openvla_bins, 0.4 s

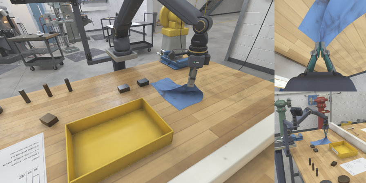R 234 -36 567, 5 83 56, 27 -55 79, 3. Camera 386, -5 -83 -56

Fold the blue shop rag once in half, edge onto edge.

127 118 124 128 130 129 13
